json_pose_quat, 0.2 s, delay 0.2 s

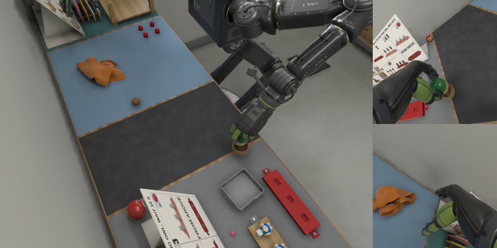R 530 -233 239, 0 0 -100, 100 0 0, 96, tips 15 -12 123, 21 106 124, 4 106 125, -13 107 122, -28 104 102. L 220 499 104, 1 0 -100, -98 -19 -1, 40, tips 15 -18 124, 24 -72 125, 6 -74 125, -10 -42 57, -22 -42 52. Base. Camera 589 827 851, -25 -50 -83, -89 45 -1
{"right": {"position": [0.530, -0.233, 0.239], "rotation": [0.000, -0.707, -0.707, 0.000], "gripper": 0.096, "thumb": [0.015, -0.012, 0.123], "index": [0.021, 0.106, 0.124], "middle": [0.004, 0.106, 0.125], "ring": [-0.013, 0.107, 0.122], "little": [-0.028, 0.104, 0.102]}, "left": {"position": [0.220, 0.499, 0.104], "rotation": [0.001, -0.771, 0.637, -0.005], "gripper": 0.040, "thumb": [0.015, -0.018, 0.124], "index": [0.024, -0.072, 0.125], "middle": [0.006, -0.074, 0.125], "ring": [-0.010, -0.042, 0.057], "little": [-0.022, -0.042, 0.052]}, "base": [0.000, 0.000, 0.000]}

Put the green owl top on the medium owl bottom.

{"left": {"position": [0.211, 0.506, 0.097], "rotation": [0.000, -0.770, 0.638, -0.001], "gripper": 0.025, "thumb": [0.016, -0.026, 0.123], "index": [0.023, -0.068, 0.124], "middle": [0.006, -0.070, 0.124], "ring": [-0.010, -0.043, 0.057]}}
